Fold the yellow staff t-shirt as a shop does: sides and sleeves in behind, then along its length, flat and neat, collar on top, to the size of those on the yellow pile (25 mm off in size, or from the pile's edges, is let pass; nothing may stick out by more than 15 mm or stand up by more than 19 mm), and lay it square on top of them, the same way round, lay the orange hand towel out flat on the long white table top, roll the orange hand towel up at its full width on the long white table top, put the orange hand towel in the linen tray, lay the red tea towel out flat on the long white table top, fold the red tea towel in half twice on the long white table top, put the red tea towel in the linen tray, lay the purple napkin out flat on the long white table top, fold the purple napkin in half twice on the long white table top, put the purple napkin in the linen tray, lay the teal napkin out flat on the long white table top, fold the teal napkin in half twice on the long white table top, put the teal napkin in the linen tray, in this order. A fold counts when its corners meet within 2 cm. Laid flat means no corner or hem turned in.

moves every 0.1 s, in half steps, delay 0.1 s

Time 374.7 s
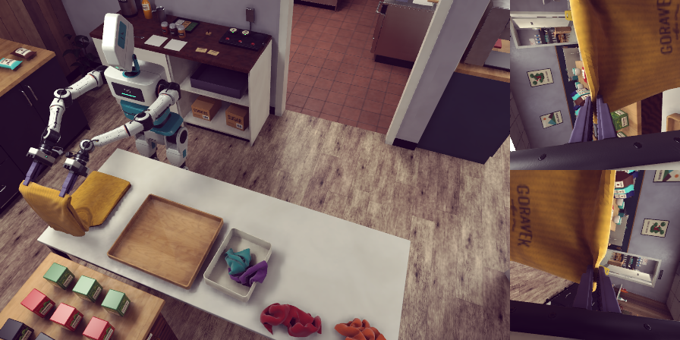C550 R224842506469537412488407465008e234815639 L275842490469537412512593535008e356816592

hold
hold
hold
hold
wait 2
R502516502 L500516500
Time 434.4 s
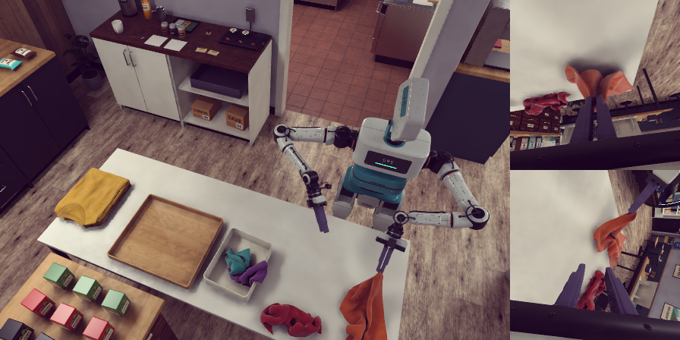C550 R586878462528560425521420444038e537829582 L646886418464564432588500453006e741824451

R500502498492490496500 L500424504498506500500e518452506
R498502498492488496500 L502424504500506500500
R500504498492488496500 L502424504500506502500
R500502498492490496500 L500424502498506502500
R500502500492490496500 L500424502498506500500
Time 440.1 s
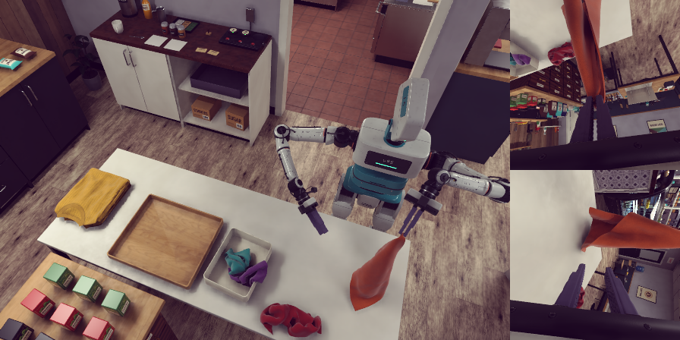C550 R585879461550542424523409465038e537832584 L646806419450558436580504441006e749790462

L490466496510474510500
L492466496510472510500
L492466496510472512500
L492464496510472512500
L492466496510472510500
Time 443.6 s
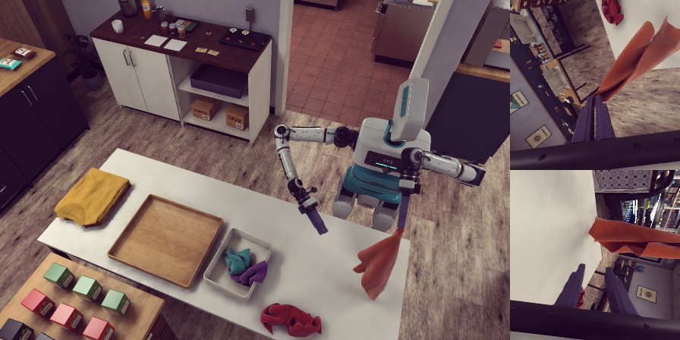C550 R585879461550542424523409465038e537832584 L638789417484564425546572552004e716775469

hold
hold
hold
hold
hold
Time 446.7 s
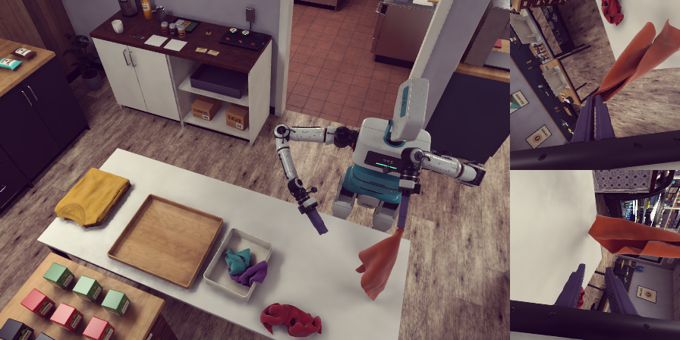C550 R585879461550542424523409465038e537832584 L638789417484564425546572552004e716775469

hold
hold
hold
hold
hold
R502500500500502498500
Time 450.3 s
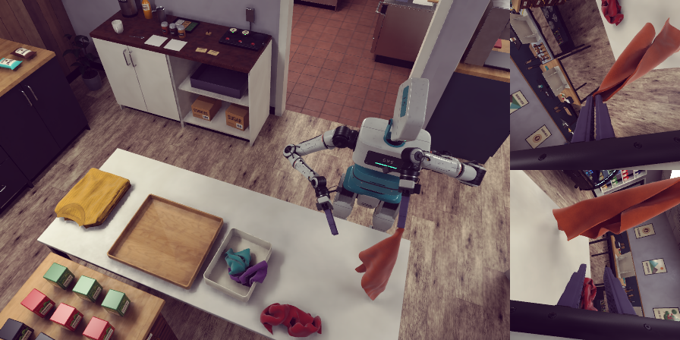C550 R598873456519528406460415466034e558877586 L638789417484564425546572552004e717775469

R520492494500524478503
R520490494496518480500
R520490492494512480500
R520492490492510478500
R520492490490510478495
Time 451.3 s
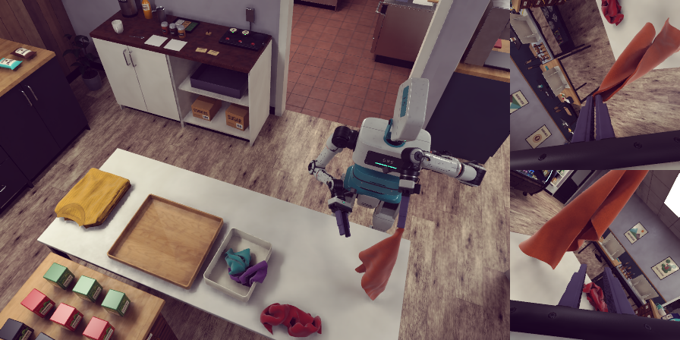C550 R608868451502511401422438491033e596900581 L638789417484564425546572552004e717775469

R516492492492510480500
R510496496496506488500e524506498
R504498498498502496500e470498497
Re444492495
R500500500500500498500e448490495
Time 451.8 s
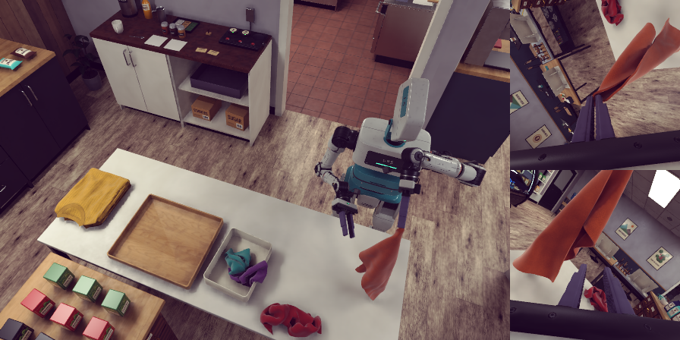C550 R610867450498507400416445497033e599901580 L638789417484564425546572552004e717775469

R506496498498504492500e494498496
R514492494494508484500e548510497
R520492492492510478500e578512499 L502500500
R518492492490510478500e578510501
R510496494494506486500e524502498
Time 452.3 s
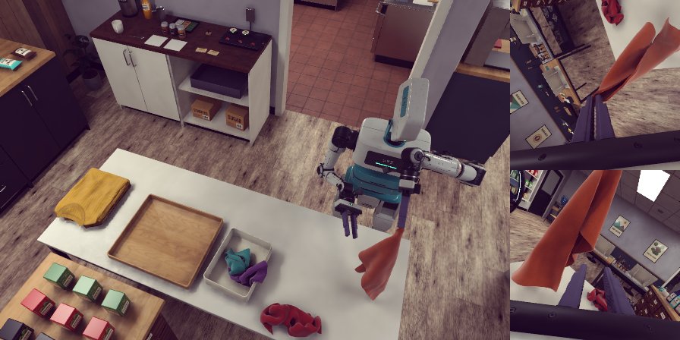C550 R614865448492502400409459506033e609902579 L638789417484564425546572552004e717775469

R504500498e460498491
Re428492485
Re420488481
Re418482477
R500498500500500500503e424480475
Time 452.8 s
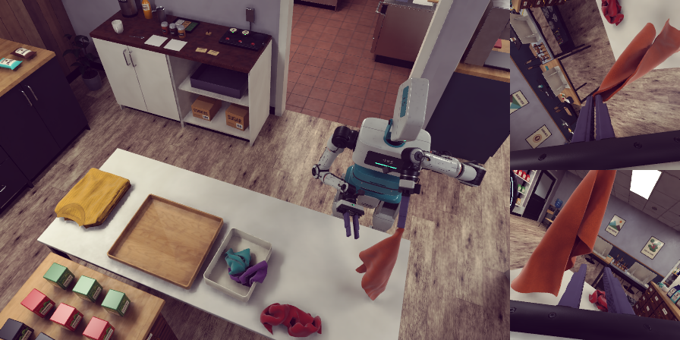C550 R615865448491501400408461507033e593900575 L638789417484564425546572552004e717775469

R504496498496504492500e474492482
R512494494494508484500e534510491
R520494492492510480496e566518495
R520492492492510478500
R512494494494506484500e536508493
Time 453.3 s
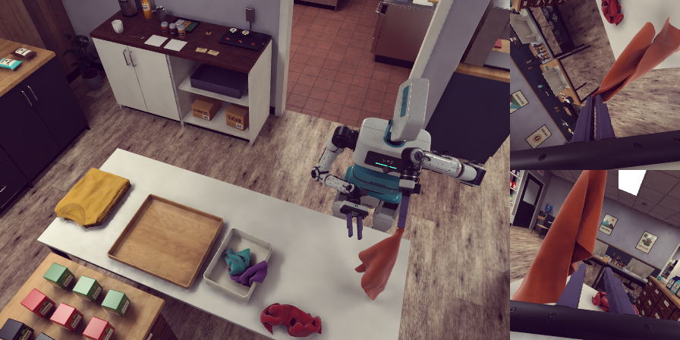C550 R618863446484497401405475516031e600901572 L638789417484564425546572552004e717775469

Re488498488
R500500500e466492485
R506496496494502494500e504500494
R512494492488506488500
R510494494490506490500e530506497
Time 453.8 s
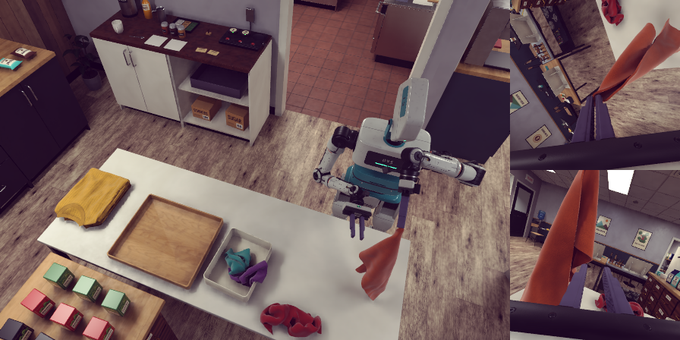C550 R620862445481493402404483520031e602902571 L638789417484564425546572552004e717775469

Re486498486
R498500500500500500503e464492481
R504498496496502494500e500498490
R510492490488506488500e542506497
R512494492490506490500e528504494
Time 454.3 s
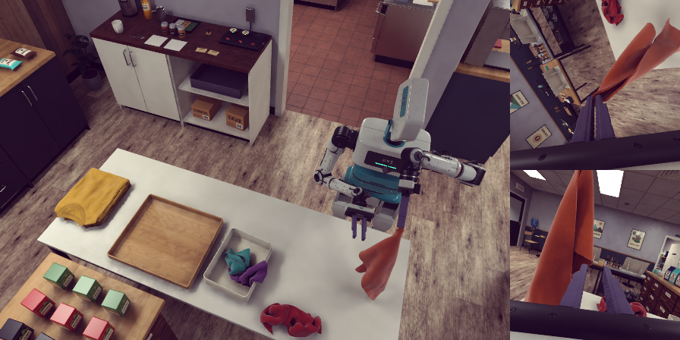C550 R621861444477488403404490524033e603902568 L638789417484564425546572552004e717775469

R504498498496502496496e486498484
R500500500498500500495e464494481
R504496496496502494500e496498486
R510492492490506488505e536504493
R510494492490506490500
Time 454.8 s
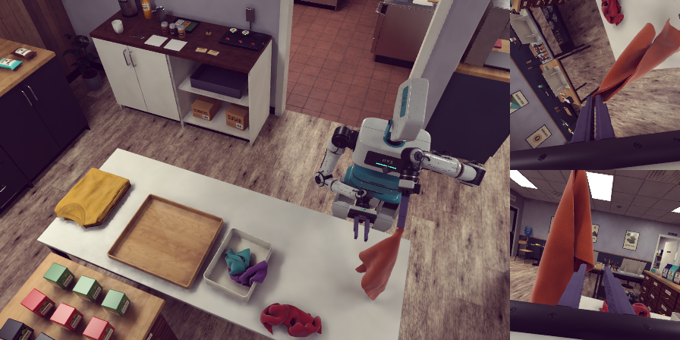C550 R623860442473484405404498528029e603902564 L638789417484564425546572552004e717775469

hold
R500500500
hold
hold
hold
hold
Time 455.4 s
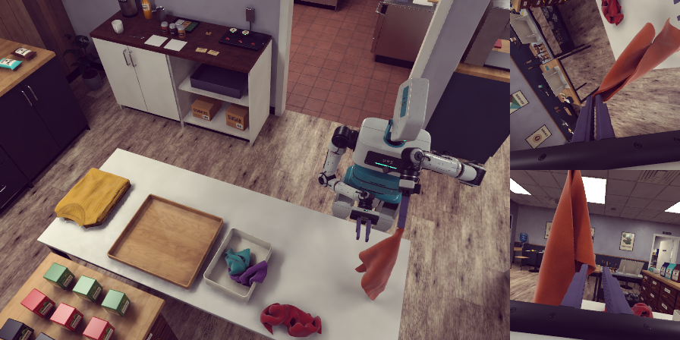C550 R623860442472482406404500529029e605902564 L638789417484564425546572552004e717775469

hold
hold
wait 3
R492510502510496498500
R484522504522490496500
R480528506526488496500
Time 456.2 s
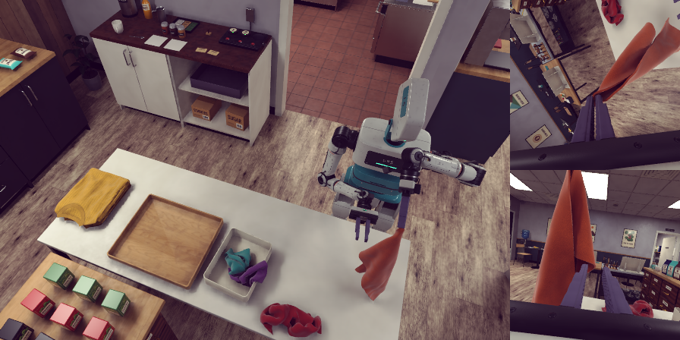C550 R621862442475491404403499526029e603902565 L638789417484564425546572552004e717775469

R482528508524488496500
R482526508524488496500
R482526508526488496500
R482526508526488496500
R482528508526490496500
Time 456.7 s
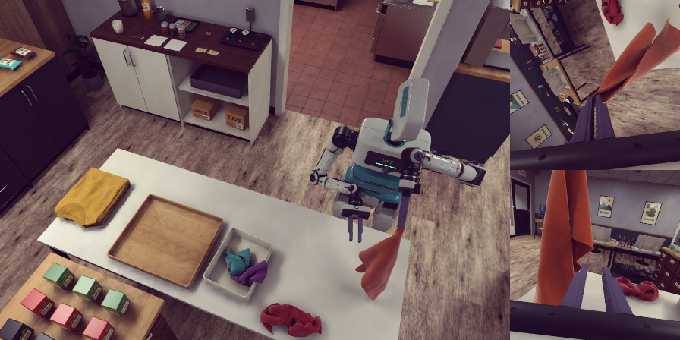C550 R616870445486514402401499514029e590899565 L638789417484564425546572552004e717775469

R482528508526490496500
R484526508526486496500
R486526500518480498500
R488528492510474500500
R490532490508472502500
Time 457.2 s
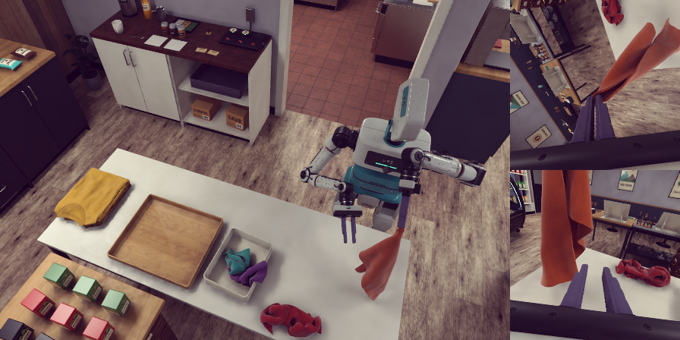C550 R612877446502533405400499497029e574892564 L638789417484564425546572552004e717775469

R490530490508470502500
R490530492508470502500
R490528492508470502500
R490530494508470500500
R490530494508470500500
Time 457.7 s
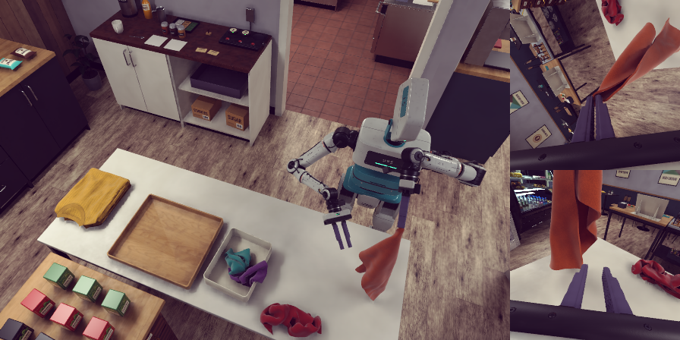C550 R610885443528540412405499469029e556877567 L638789417484564425546572552004e717775469

R490530494508470502500
R490528492506470502500
R498522490500472498500
R506518488496474494500
R510516486494476492500
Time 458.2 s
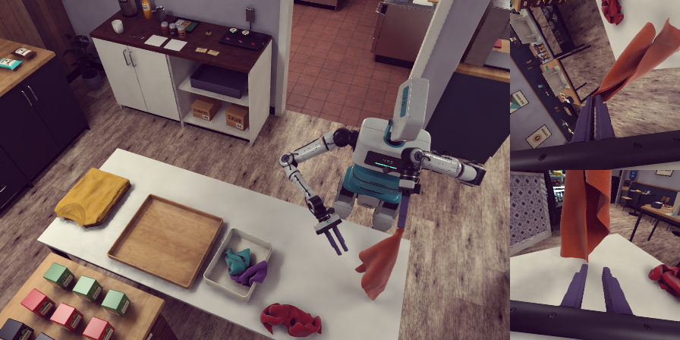C550 R608892441550541424416500445029e547863562 L638789417484564425546572552004e717775469

R510514484494476492500
R512514486492474494500
R512514488492474494500
R512516488492474492500
R510516486492474492500e531526457
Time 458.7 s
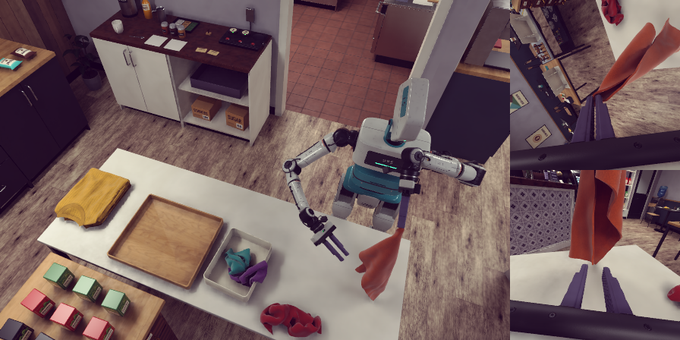C550 R611897437569532435432501427029e554872555 L638789417484564425546572552004e717775469

R508516486492474494500
R508514486492476494500
R506508492496486496500
hold
hold
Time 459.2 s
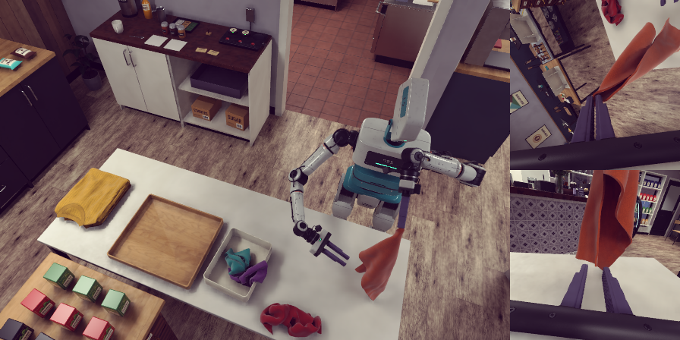C550 R612899434581525447445500417029e560874545 L638789417484564425546572552004e717775469

hold
hold
hold
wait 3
R518502490500494500504
R536506477500486500500
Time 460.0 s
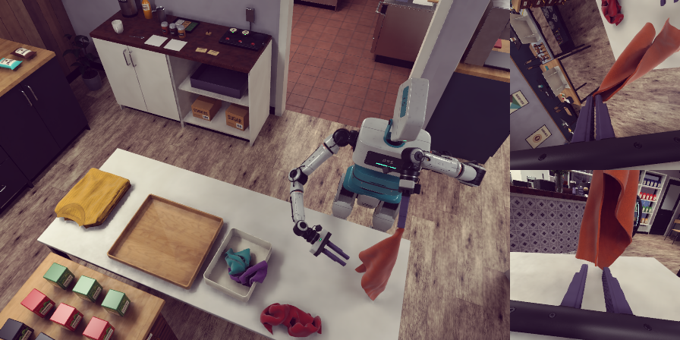C550 R613900433581526448446500416029e561874543 L638788417484564425546572552004e717775469

R544508471500484500500
R542508473500484500500
R542504479500488500500
R542504485500492502500
R542506487500494502500
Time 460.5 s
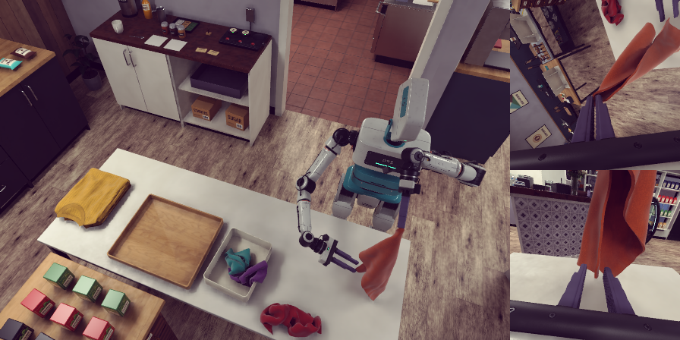C550 R625901427587525459457500410033e570873529 L638789417484564425546572552004e717775469

R538502487500494500500
R524502494500496500503
hold
hold
hold
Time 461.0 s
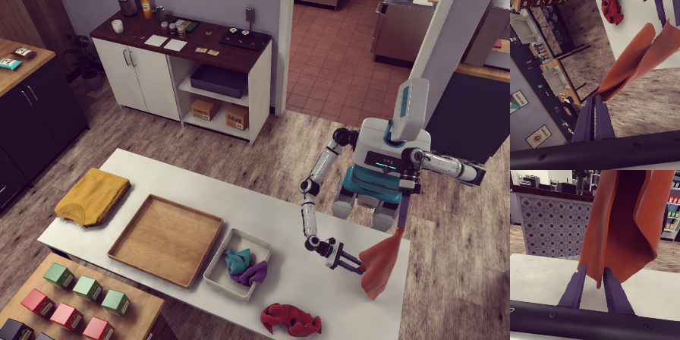C550 R631902425589525461460500408035e573873526 L638789417484564425546572552004e717775469

R500500500500500500495
hold
hold
R500500500500500500505
hold
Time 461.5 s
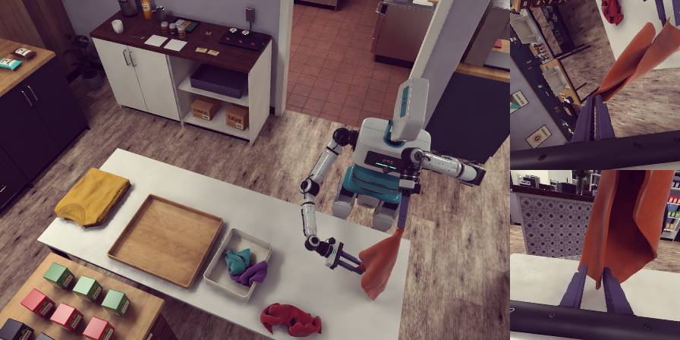C550 R631902425589525461460500408031e573873526 L638789417484564425546572552004e717775469

hold
hold
hold
hold
hold
R500500500500500500469
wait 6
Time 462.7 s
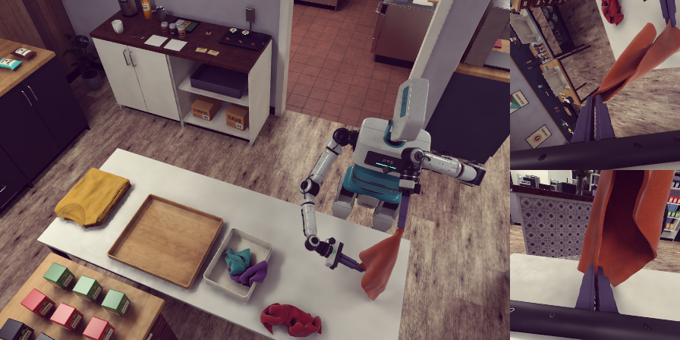C550 R631902425589525461460500408003e573873525 L638789417484564425546572552004e717775469

hold
hold
hold
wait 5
R486490506496506508500e472494522 L506500498502490512500
R472480510494510516500 L514500496506482522500
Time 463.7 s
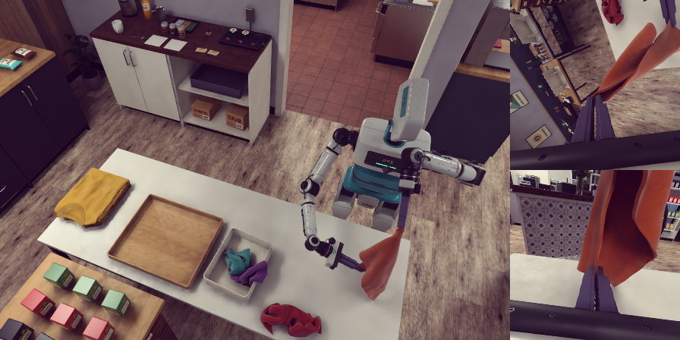C550 R629901426587527460458498409003e571873527 L639789417484564425542573553004e717775469

R468476517492512520500 L516498496508480524500
R470476516492510518500 L516500494508480524500
R470474514492510518500 L516500494506478526500
R470474514490510518500 L516500494506478526500
R470474514490510518500 L516498496506480524500
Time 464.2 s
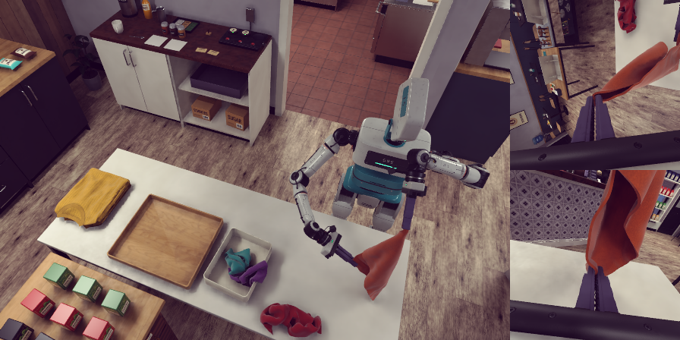C550 R621894430576539448451483415003e558868539 L643789416483566426513575564004e721777467

R470476514492510518500 L514498496508480524500e514500500
R468474515492512518500 L514500494508480524500
R468474515492512518500 L516502494506480524500
R470476512496508518500 L514506494506478526500
R470478510498506518500 L514512494508476526500
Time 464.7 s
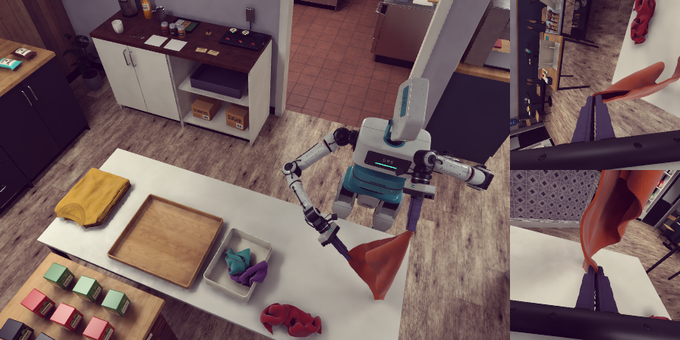C550 R612887434563548438447469421003e549861547 L647789414482567428482570569004e725778466

R468478509500506520500 L516516494510474526500
R468478509500506520500e478462508 L516514494510474526500
R470478510500506518500 L516512494508476528500
R470480510500506518500 L516514494508476528500
R468478511500506518500 L516516494508474526500
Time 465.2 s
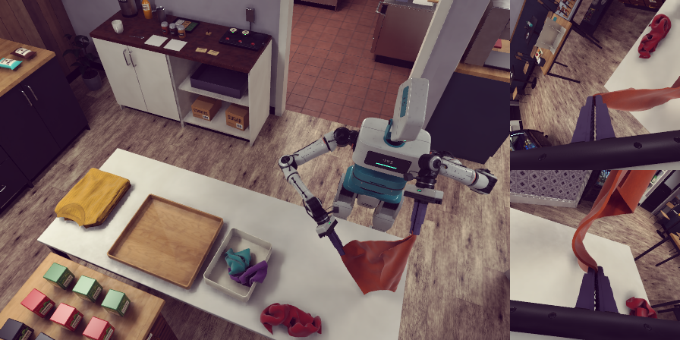C550 R604881437549558435448459425003e544852550 L650793412482568429450555567004e729782463

R468478511500506518500 L516516494510474526500
R468478511500506520500 L514514494510476526500e520508496
R470478510500506520500 L516514494508476528500
R470478508500506518500 L516514496508474528500
R468476509498506518500 L516516494508474526500
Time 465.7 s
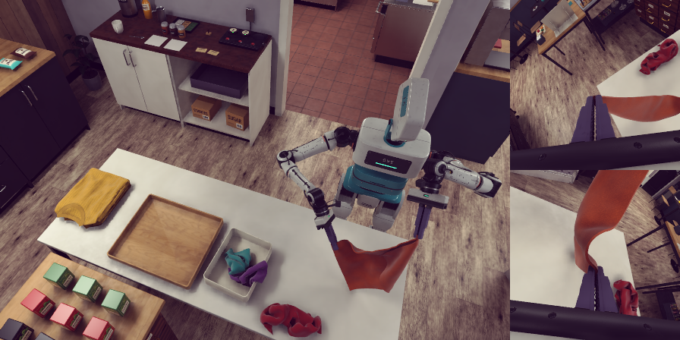C550 R595875439534566433452451427003e541846552 L654797411481570431423533555004e734785461

R468476509498506520500 L516514494508476526500
R468476511500508520500 L516514494510476528500
R468476511500508518500 L516514494510476528500
R470476510500506518500 L516514494508474526500
R476474506500504516500 L512520496508474526500
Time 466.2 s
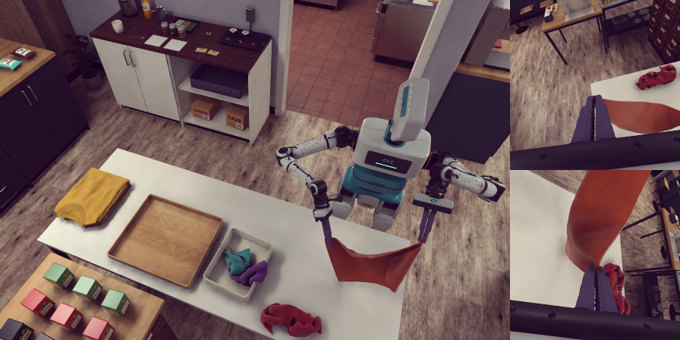C550 R586869442518570431457442430003e540841553 L658801409479571432407507536004e739790460

R482474502500504512500 L508524498508474526500
R486472500500504510500 L508526498510474526500
R486472500500504510500 L508526498510474526500e514512498
R484472500500504510500 L506526498508474526500
R484474502500504510500 L506526498508474526500
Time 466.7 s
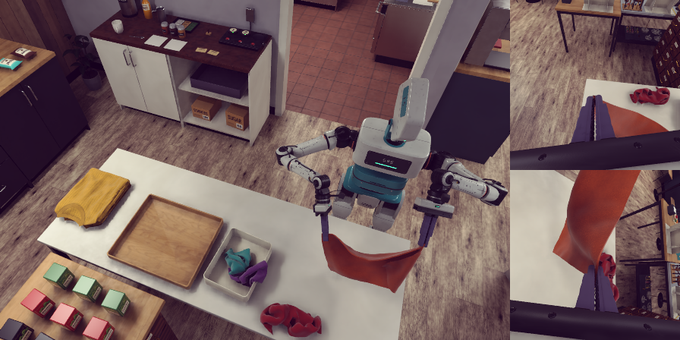C550 R582861443508572431461438432003e540837550 L660808408478571433403481512004e743794458

R486474502502504510500 L508528498510474526500
R486472500502504510500 L508526498510474526500
R486472500500504510500 L506526498508474526500
R486474500500504512500 L506526496508474526500
R486474502500504512500 L506526498508474524500
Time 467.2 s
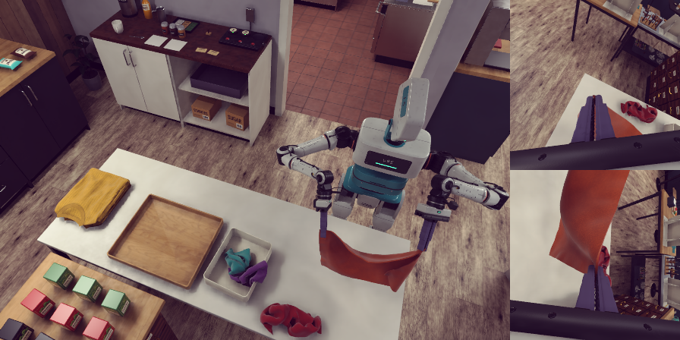C550 R577854443498573432464436432003e540833547 L662815407477571434411458485004e747800457

R486472500500504510500 L508526498510474526500
R486472500500504510500 L508528498510474526500
R486472502500504510500 L508526496508474526500e516514500
R484472502500504510500 L506526496508474526500
R484472500500504510500 L506526498510474526500
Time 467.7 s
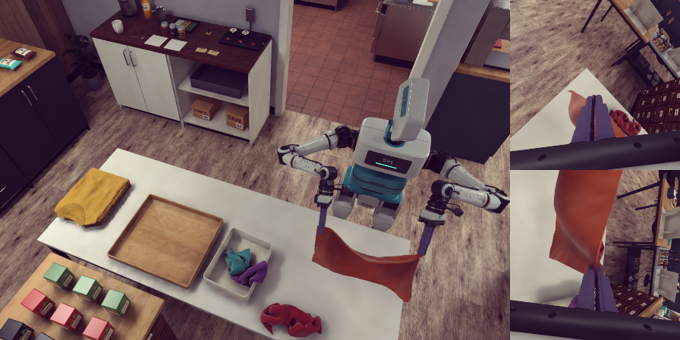C550 R573846444489573432468433433003e541828544 L664822406476572435430440461004e750805456

R484472500500504512500 L506528498510474526500
R484472500500504512500 L508526498508474526500
R486472502500504510500 L508526500508474526500
R486472502500504510500 L506526498508474526500
R484472502500504510500 L506526496508474526500
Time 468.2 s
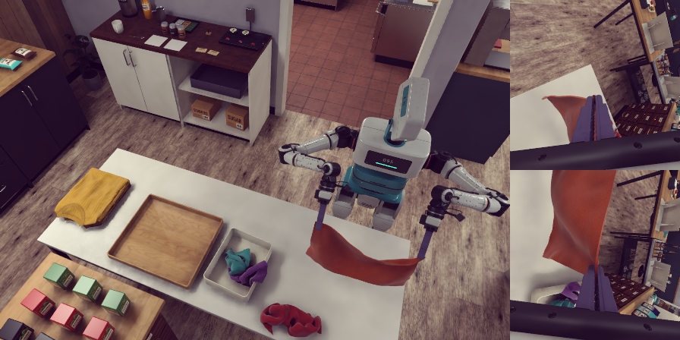C550 R569838444479571433472430434003e542824541 L666829405474571435458431441004e754811456

R486472500500504510500 L506526498508476524500
R492482500 L504514498506486514500
R498494500500502502500 L502504500
L500500500500498500500
hold
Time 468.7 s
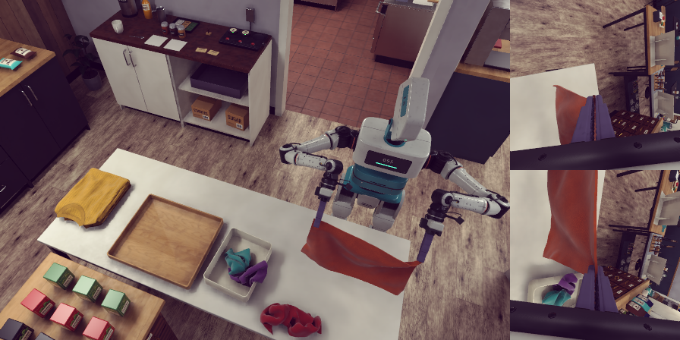C550 R567834444474571434474429435003e543822539 L667833404474571435473430434004e755813456

hold
hold
hold
hold
L500500502
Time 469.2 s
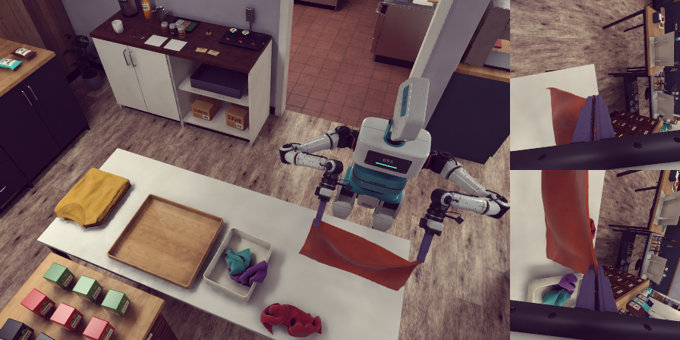C550 R567834444474571434474429435003e543822539 L667833404474571435473430434004e755813456

hold
hold
hold
hold
hold
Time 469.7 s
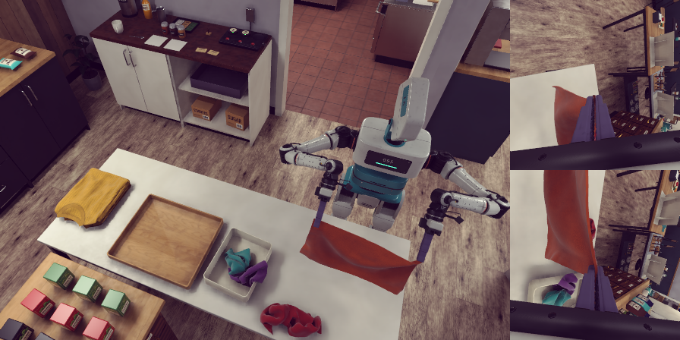C550 R567834444474571434474429435003e543822539 L667833405474571435473430434004e755813456

hold
hold
hold
hold
hold
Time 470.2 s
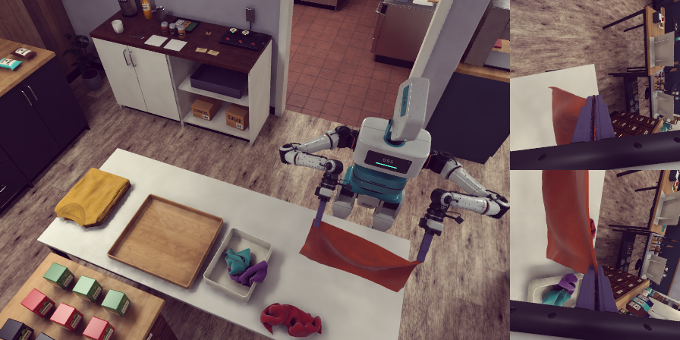C550 R567834444474571434474429435003e543822539 L667833405474571435473430434004e755813456

hold
hold
hold
hold
hold
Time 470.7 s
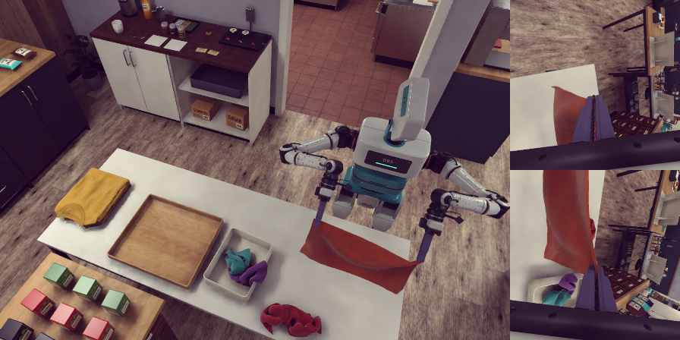C550 R567834444474571434474429435003e543822539 L667833405474571435473430434004e755813456

hold
hold
hold
hold
hold
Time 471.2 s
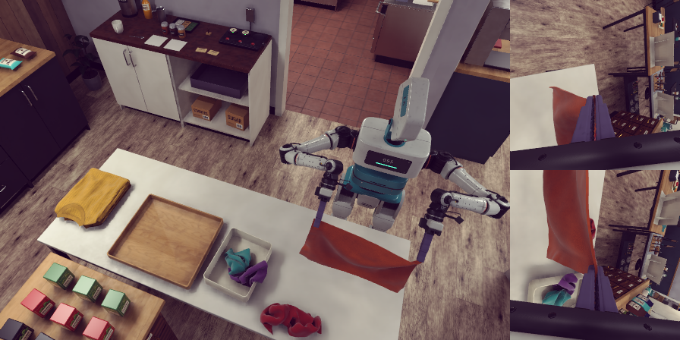C550 R567834444474571434474429435003e543822539 L667833405474571435473430434004e755813456

hold
hold
hold
hold
hold
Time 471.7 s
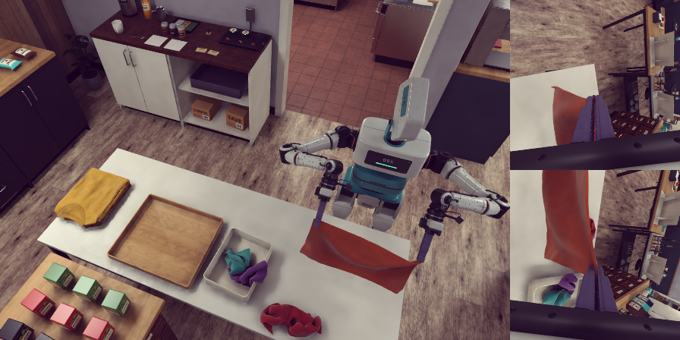C550 R567834444474571434474429435003e543822539 L667833405474571435473430434004e755813456

hold
hold
hold
hold
hold
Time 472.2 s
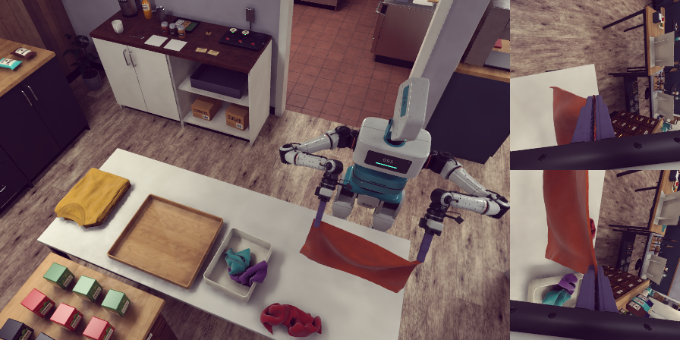C550 R567834444474571434474429435003e543822539 L667833405474571435473430434004e755813456

hold
hold
hold
hold
hold
hold
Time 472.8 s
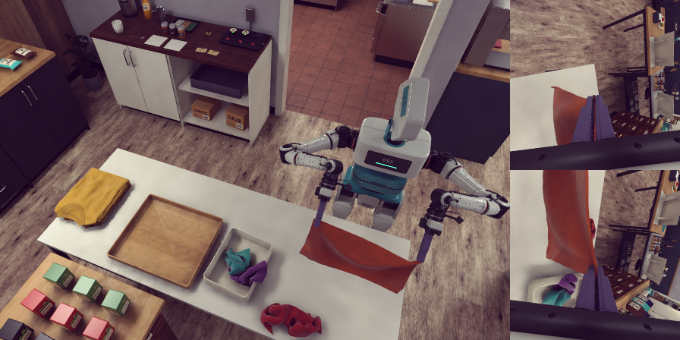C550 R567834444474571434474429435003e543822539 L667833405474571435473430434004e755813456

hold
hold
hold
R488516476 L492506478
R477532452 L483514456e484502494
